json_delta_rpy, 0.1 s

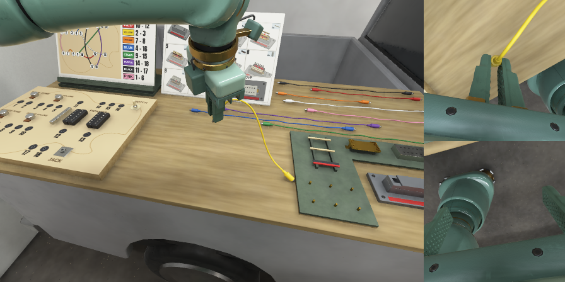R 358 -312 227, 0 0 -100, 0 -100 0, 110. L 524 81 175, 24 2 -97, -75 -63 -20, 10. Base. Head 12 42. Camera 187 17 407, 73 15 -67, 21 -98 0

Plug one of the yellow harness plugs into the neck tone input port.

{"left": {"position": {"x": 1.7, "y": -2.3, "z": 12.3}, "rotation": {"roll": -2.9, "pitch": -1.4, "yaw": 1.2}, "grip": 0.00}}
